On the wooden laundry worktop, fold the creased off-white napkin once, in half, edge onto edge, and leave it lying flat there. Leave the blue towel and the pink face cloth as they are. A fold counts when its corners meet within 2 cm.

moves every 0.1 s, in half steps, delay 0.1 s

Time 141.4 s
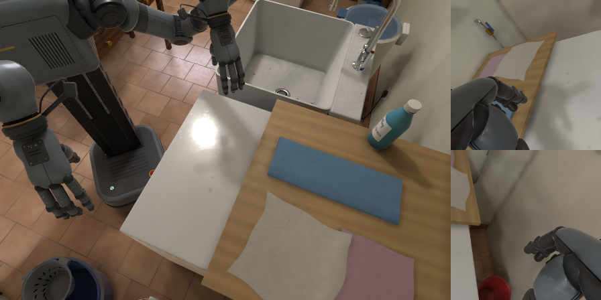C561 R425631300500600501538501408096t517487622i529606624m506607625r482607621e327595311 L500647393500600499462501592096t517513622i529394623m506393625r482393621e459663464

hold
L499500498
L498498492496504500500
L497494479491510500500e503500497
L495490465485516500500e506498495
L493484452478520499500e508500490
L492478440471524500500e508504485
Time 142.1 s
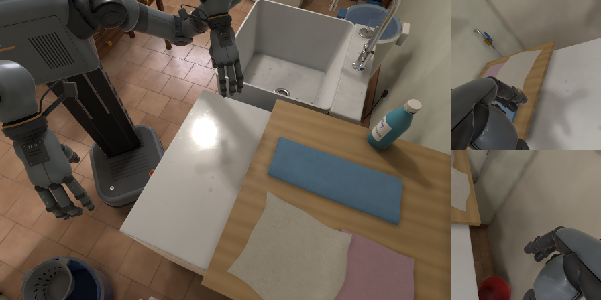C561 R425631300500600501538501408096t517487622i529606624m506607625r482607621e327595311 L499646388500600493468507595096t517513622i529394623m506393625r482393621e460663463

L488470431465526501500e509502481
L486460423457528502500e510504478
L486450418452528505500e511504477
L490440416446524507500e514504474
L494428417439520511500e513504470
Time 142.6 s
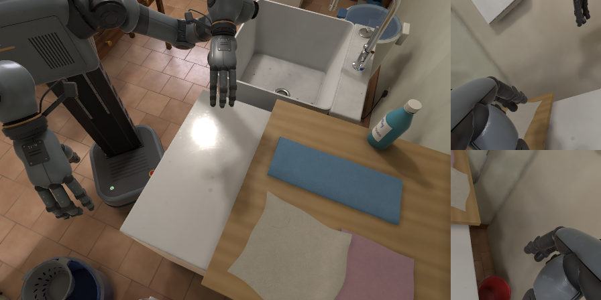C561 R425631300501600501538501408096t517487622i529606624m506607625r482607621e327595311 L495635367493591459492540591096t517513622i529394623m506393625r482393621e464664457

L504418419436516514500e514504465
L518414421433508518500e516504459
L537412423433500522500e517504455
L558416425437490525500e518500450
L579424424443480529500e520496442
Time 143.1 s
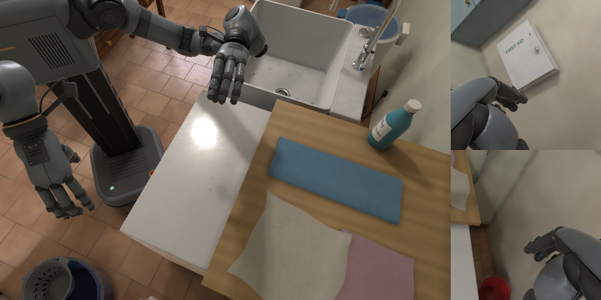C561 R425631301500600501538501408096t517487622i529606624m506607625r482607621e327595311 L498611344475551418492584554096t517513622i529394623m506393625r482393621e469664447

L596440418452472529500e522494433
L608460410463462530500e522490424
L612482399479456530500e522484419
L609504392496454529500e522476415
L600528388513454527500e520468414
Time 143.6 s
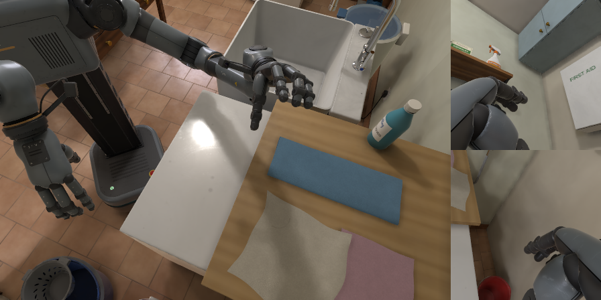C561 R425631300500600501538500408096t517487622i529606624m506607625r482607621e327595311 L525596319493511401459591513096t517513622i529394623m506393625r482393621e475660429

L587550389527456525500e515462418
L568568396541460521500e513458423
R498500501 L546586404556468520500e511454429
L532586421561474518500e509448434
L517584441564482514500e505448440
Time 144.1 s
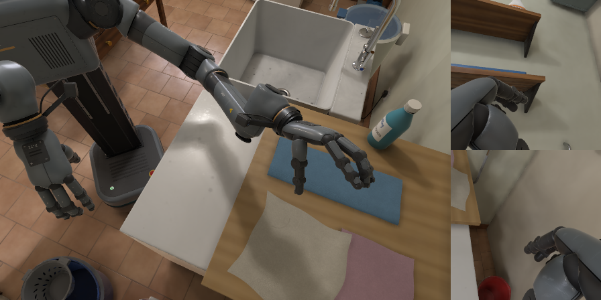C561 R425631300500600501538501408096t517487622i529606624m506607625r482607621e327595311 L548612290523540411436575518096t517513622i529394623m506393625r482393621e480649407

L504580461565490512500e502448448
L492572477563496513500
L485558492560500510500
L483546501555504510500
L482534508548506509500
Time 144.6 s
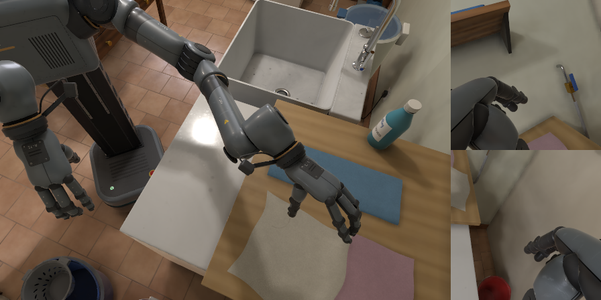C561 R425631300500600501538501408096t517487622i529606624m506607625r482607621e327595311 L549635281521585451426547549096t517513622i529394623m506393625r482393621e481635393

L481526516541506507500e501462479
L483518517535506508500e500464485
L488510517527506505500e500472487
L487506510520506504500
L494502507512504503500
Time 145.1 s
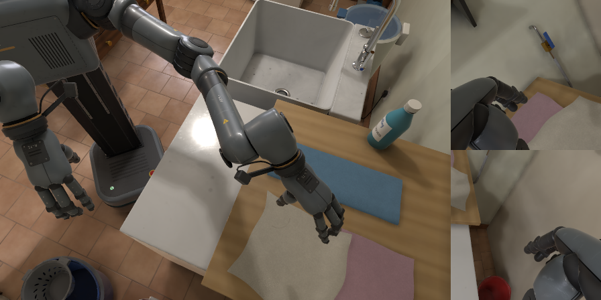C561 R425631300500600501538501408096t517487622i529606624m506607625r482607621e327595311 L544642286513598484427520566096t517513622i529394623m506393625r482393621e480626387

L497502503
L498500501
hold
hold
hold
R500504500 L500504500
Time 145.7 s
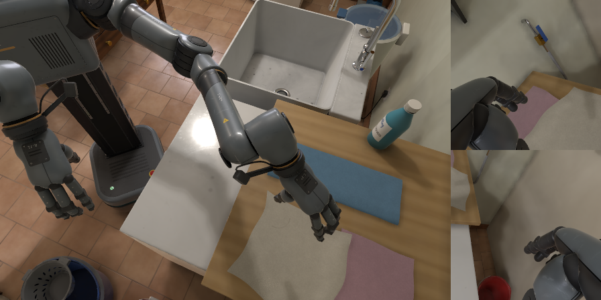C561 R425631300500600501538501408096t517487622i529606624m506607625r482607621e327595311 L543643287511599489428516568096t517513622i529394623m506393625r482393621e480625386

R500516500e500516500 L500514500e500514500
R500530500e500530500 L500528500e499530498
R500540500e500540500 L500542500e500540500
R500548500e499542498 L499552498e501544502
R500544500e500540500 L500544500e501540502
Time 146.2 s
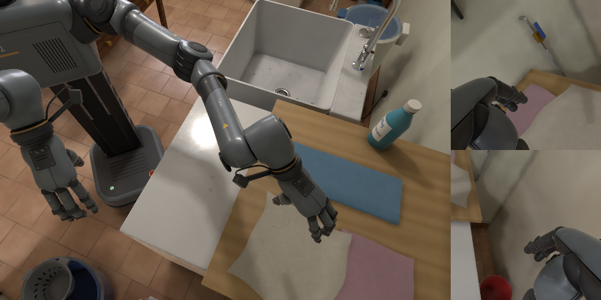C561 R425637300500600501538501408096t517487622i529606623m506607625r482607621e327600311 L543649287511599489428516568096t517513622i529394623m506393625r482393621e480630386

R498540501e500540500 L500538500e500538500
R498538501e500540500 L501538502e500540500
R500540500e500540500 L498540501e500540500
R500536500e500536500 L500536500e500536500
R500534500e500534500 L500532500e499534498
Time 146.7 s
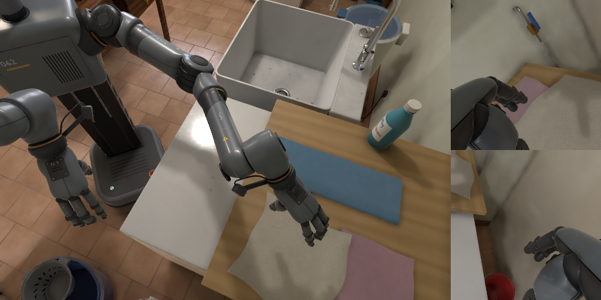C561 R425649300501600501538501408096t517487622i529606623m506607625r482607621e327612311 L543661287512599489428516568096t517513622i529394623m506393625r482393621e480642387

R498530501e500532500 L500530500e500534500
R499536503e500538500 L498538501e500538500
R500536500e500536500 L500536500e500536500
R500538500e500536500 L500536500e500536500
R500534500e500536500 L500534500e500536500
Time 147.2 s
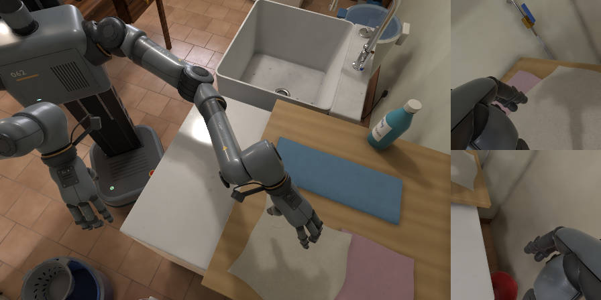C561 R425659300501600501538501408096t517487622i529606623m506607625r482607621e327622311 L543671287511599489428516568096t517513622i529394623m506393625r482393621e480651387

R500528500e501534502 L498530501e500534500
R500518500e501526502 L500518500e501524497
hold
hold
hold
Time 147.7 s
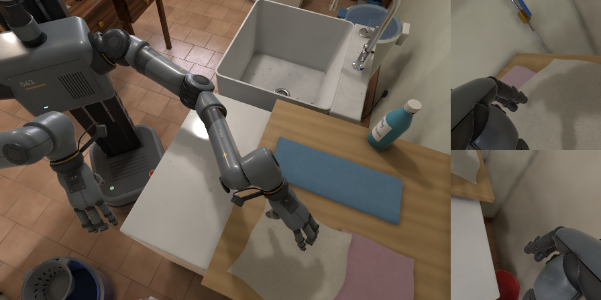C561 R425665300500600501538501408096t517487622i529606623m506607625r482607621e327629311 L543677287511599489428516568096t517513622i529394623m506393625r482393621e480659386

hold
hold
R512502497497494499500t500501500i500499500r500498500 L500502500t500499500r500503500
R523502492492488497500t500507502i500496501m500498500r500495500 L500502500t500493502i500504501m500502500r501506500
R530504488491484495500t500501501i500499501r500498500 L502502499t500499501i500502501r500502500
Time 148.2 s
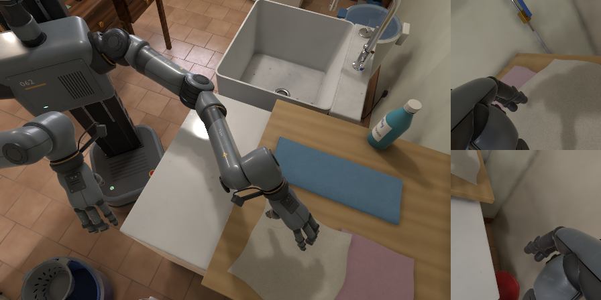C561 R426665300501600500540500408096t517488622i529605624m506607625r482606621e328629311 L543677287512599489428516568096t517512622i529394623m506393625r482394621e480659386

R532504488491482495500t500505501i500495501m500495500r500495500 L501502497t500495501i500504501m500505500r500505500
R533504487489482494500i500495501m500495500 L499502498t500495500i499506500m500505500r500505500
R537504485489482494500t500505501i500496500m500495500r500495500 L499504498t500495501m500507500
R539504484490480492500i500500499m500495500r500496500 L502504499i500504500r500505500
R541504483490480492500t500504500i500500498m500495500r500495500 L502504499t500496500i499505500m500505500r500505500
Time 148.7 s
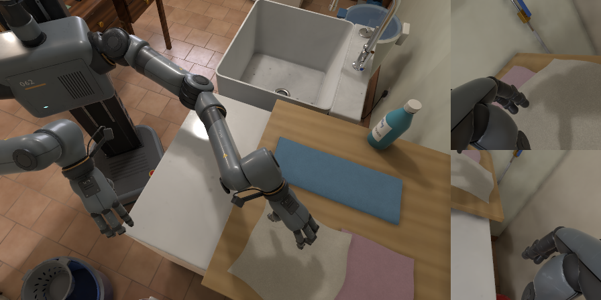C561 R436666296506599491554489417088t517494623i528595627m506601625r483599621e331631311 L543678287512599489428516568088t517506623i528403625m506400624r483402621e479659386

R543504482490480492500t500506500i500498498m500495500r500495500 L501504497t500493500i499506500m500505500r500505500
R543502484490480492500t500506499i500496498m500495500r500495500 L499504498m500505500r500505500
R543502484490478489500t500501499i500500499m500495500r500495500 L500504500t500494499i500505500m500505500r500505500
R545502483490478489500t500503500i500497500m500495500r500495500 L501506502t500497499i499506500m500505500r500505500
R544502482490480489500t500504500i500496500m500495500r500495500 L500508500t500496500m500505500r500505500
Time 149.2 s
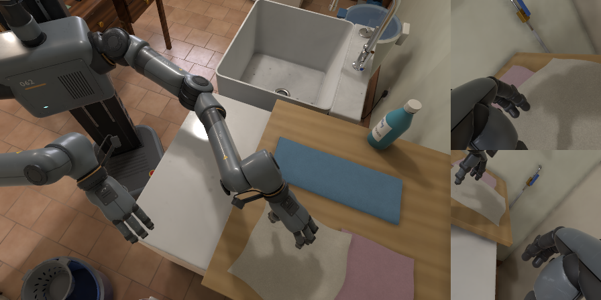C561 R448667291516597484568477431074t517501624i528592625m506593624r483591621e334634311 L543679286511599489428516568072t517497624i528410625m506408624r484410621e479659385

R543500484490480489500m500495500r500495500 L500508500t499495500i500505500m500505500r500505500
R542500485492480488500t500504500i500496500m500495500r500496500 L498512501m500505500
R542500485493482490500t500504500i500496500m500495500r500495500 L496516502t500495500i500504500m500501500r500503500
R540500486493484490500i500496500m500495500 L497522503t501483499i499510500m500505500r500502500
R537500489495484489500t500504500i500496500m500495500r500495500 L497526503t500497500i500502500r500503500
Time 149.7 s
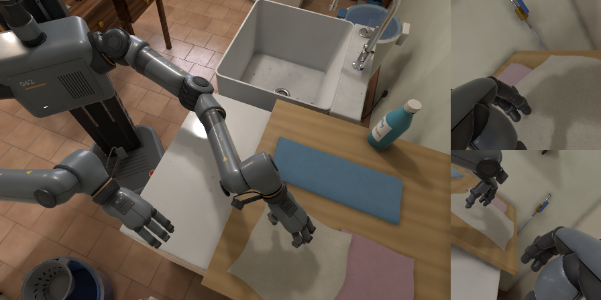C561 R460667286528594480577465447062t517507624i527586625m506585625r484584621e339639312 L543682286512599489428516568058t517490624i527417625m506415625r484416621e479661386

R533500491496484491500t499504500i500496500m500496500r500497500 L497524503t500496500i500503500r500502500
R529500491497488493500t499504500i500496500 L498520501t500506500i500497500
R516500492497494495500t500504500 L498512501t500504500
Rt500506500i500496500m500498500 Lt500505500
Rt500501500i500499500m500499500 L500508500t500506500i500499500
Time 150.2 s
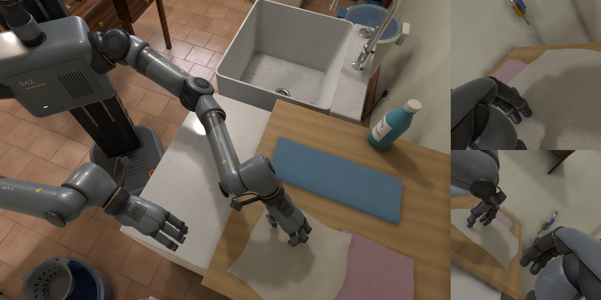C561 R469667284537591480580458458051t517512624i527580625m506580625r484580621e344643313 L542687287512599489428516568047t517483623i527420625m506419625r484419621e480663388

Rt500500499 Lt500507500
R500500500t500499500m500501500 L499508503
L492508510t500507501
L484508518500498500500
L480508524t500506501
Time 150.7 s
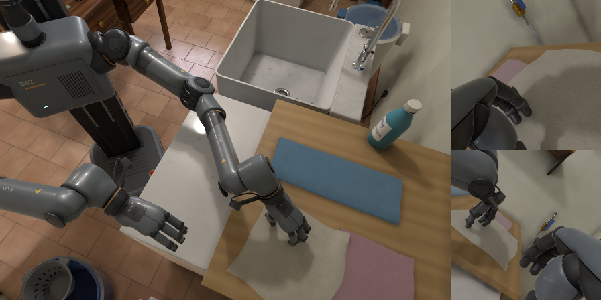C561 R469667284538591480580458458049t517514624i526579625m506579625r484580621e344643313 L542687288512599489428516568050t517486623i527419625m506419625r484419621e480664389

L478510528501498502500t500506500
L476510529501496502500
L474510530
L474510530500498500500
L475510531502496499500t500504500
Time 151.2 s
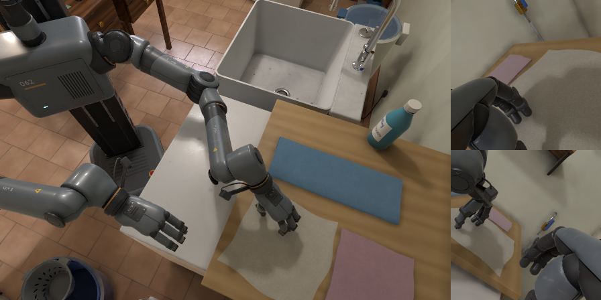C561 R469667284538591480580458458049t517514624i526579625m506580625r484580621e344643313 L535687295511599489426516566053t517488624i527419625m506419625r484419621e484668399

L476510529
L477510526501498502500
L478510524501498502500
L483510521t500504500
L491510513
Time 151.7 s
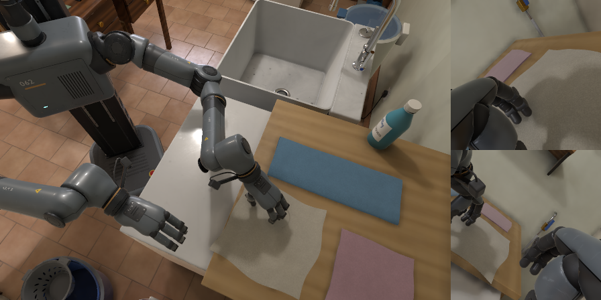C561 R469667284538591480580458458049t517514624i526579625m506580625r484580621e344643313 L529687302512599489425516564053t517488623i527419625m506419625r484419621e486670408

hold
Lt499504500
hold
R502502499m500499500r500499500 L500508500
R509510500498500496500 L500494500
R516518501496500491500t500501500i500499500r500499500 L499480503t499503501
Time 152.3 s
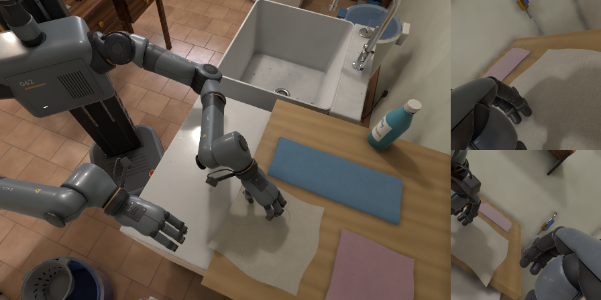C561 R469667284538591480580458458049t517514624i526579625m506579625r484580621e344643313 L528687304511599490424515564052t517488623i527419625m506419625r484419621e486671410

R519524502494498487500 L490472511498496496500t500499500e506488513
R517524503491498486500r500499500 L476474524496492495500t500497500e506494528
R520526504491500486500t500505500i500497500m500498500 L462480542494488492500e506502546
R521528503492502484500t500501500i500499500m500499500r500498500 L454484557493484490500t500498500e505504559
R523532502492500484500t500504500i500497500m500498500 L446488565491482486500
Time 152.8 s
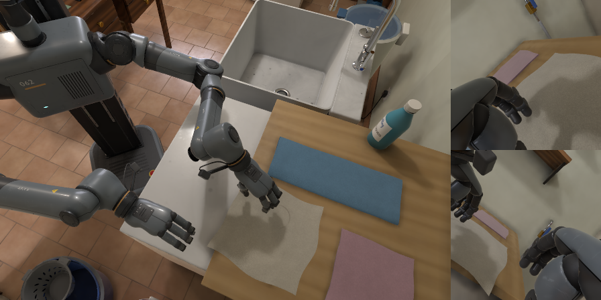C561 R474673284547585475575447461046t517516624i526578625m506578625r485578621e345647314 L523681309516598488422520559053t516489624i527419625m506419625r484419621e487669416

R523530502492498484500t500500499i500499500m500499500 L445492563491480485500
R522530501492500484500r500499500 L455496554491482485500
R523530502491500485500t500499500r500499500 L467502542492486484500
R525528502491500485500t500500501m500499500r500499500 L479510532492488482500
R528526503492500484500t500501501i500499500m500498500r500498500e519568527 L490518522491492480500t500498500i500501500m500502500r500501500
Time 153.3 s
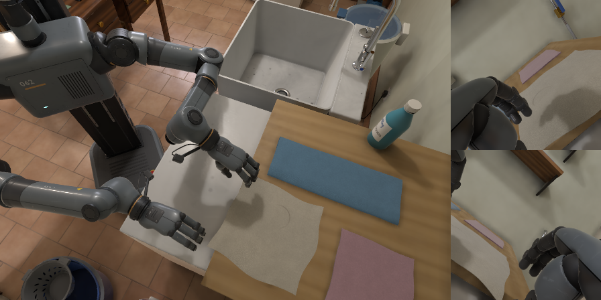C561 R481681284559574469566433466042t517517623i526576625m506577625r485577621e348658316 L511679325533593482418537543052t517488624i527419625m506419625r484419621e487671430

R527524505493500485500t500504500i500497500r500499500e525608550 L499524516491494476500t500496500i500503500m500501500
R522524501492500488500t500502500i500499500r500499500e529610564 L502528514490494474500t500498500i500502500m500502500r500502500
R519524493493502490500m500499500r500499500e530570555 L504530514488494475500t500497500i500502500r500502500
R520520495496502491500i500500499m500499500e528534542 L508532512489496476500t500499500r500501500
R521518497497500493500i500499500r500499500e527512529 L510530511492498482500t500498500i500502500r500502500
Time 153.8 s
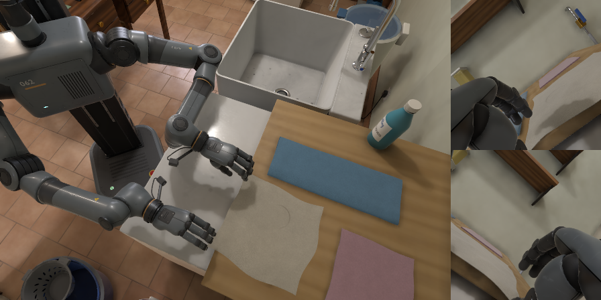C561 R488687284567565465558424470038t517520624i526574625m506575624r485575621e355679328 L512685329554581476426559532047t517485624i526422625m506421625r485421621e485674437

R522514499497500495500t500501500m500499500r500499500e524496520 L510524508494498487500t501493499i500505500m500502500
R521510497 L514516502t500499500i500501500m500501500
R521506493501500502500i500499500m500499500r500499500 L518508496m500501500r500501500
R519504493502500504500 L519504493501500502500m500501500r500501500
R515502493502500504500t500502500i500498500m500499500r500498500 L516502492503500505500t500499500i500501500m500502500r500502500
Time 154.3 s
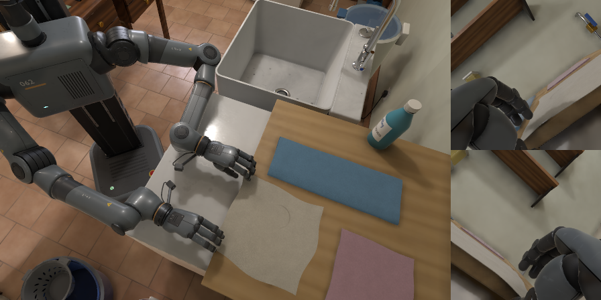C561 R494691283569562464555422471036t517520624i526573625m506573624r485574621e363676332 L516690330562574474432568528042t517482624i526424625m506422625r485422621e484676440

R508504494503500505500t500504499r500498500 L511504495503500507500t500497500i500502500m500501500r500502500
R503504497503502507500t500502500 L505506496503500505500t500499500i500501500m500501500e503494497
R502506499503500507500t500503500i500498500r500497500 L502506499503500505500t500498500i500502500m500501500r500503500
R502508499503500507500t501512497i499493498m500497499r500496500 L502506499503500507500t501488498i499507499m500504499r500505500
R501506497503500507500t500503500i500496500m500496500e509464496 L504508498503500507500t500497500i500504500m500504500r500504500
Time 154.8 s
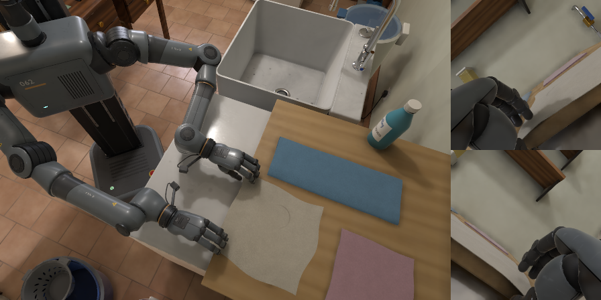C561 R496693282566567466560426469032t517523624i526571625m506572624r485571621e367667332 L518692329558577475429563530039t517481624i526425625m506424624r485425621e485675439

R501506497505500506500m500496500r500498500e511462499 L504506498503500507500t500496500i500503500m500502500r500505500
R499502494t500501500m500500501e507476501 Lt501488497i499509498m500504499r500505500
Rt501514496i499492498m500497499e503492501 Lt499502500i500501500m500502500r500499500
Rt500499500i500499500m500498500 Lm500502500r500498500
Ri500502500 Lt499509502m500502501
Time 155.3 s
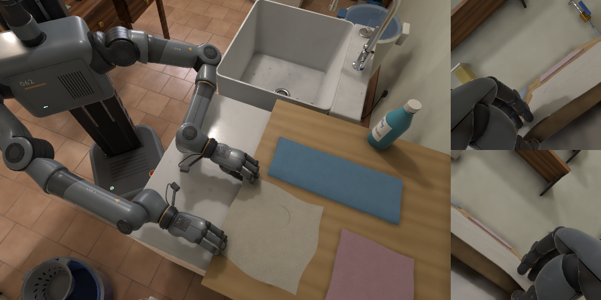C561 R496694282563570467562429467018t517532622i525565624m506568624r486567621e369660332 L518692329555580477426560531025t518470622i526430624m506428624r486432621e485675438

Lt500504501
Lt500501500m500503500
hold
R502502499
Lm500504500
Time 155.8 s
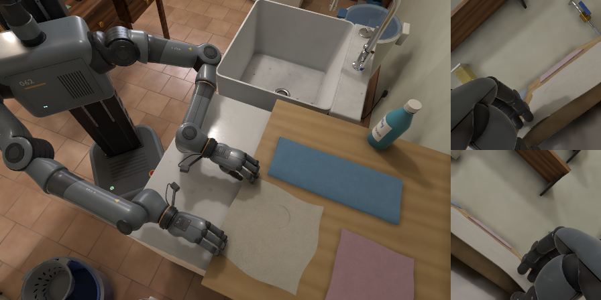C561 R496694282563571467562429467023t517527623i525567624m506567624r486567621e369660332 L518692329555580477426560531033t517478624i526429625m506428625r485429621e485675438

hold
hold
R502506499 Li500501500
R502508499 Lm500504499
R502506499 Lm500505499
hold
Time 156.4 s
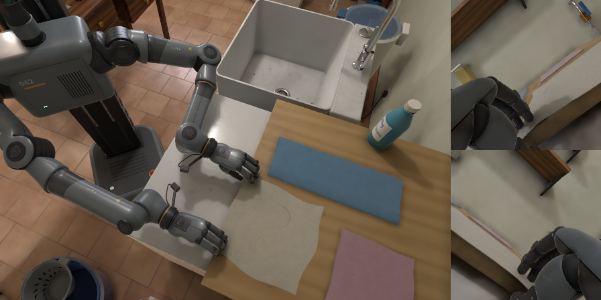C561 R497695282563570467562429467024t517527623i525567624m506567624r486567621e370660333 L518692329555580477426560531032t517477623i526429625m506428625r485429621e485675438

hold
hold
R500506500t500502500r500496500 L498510501499500498500t500498500i500501500m500503499r500504500
R498506501t500506499i500497499m500498499r500495500 L495510503497500495500t501493499i500504499r500506500
R499506503t500501500i500499500m500499500r500497500 L493510503497500493500t500498500i500501500m500502500r500503500
R499504503t500504499i500497499m500498499r500498500e493506494 L491508504496500491500t501492498i500506499m500505499r500503500
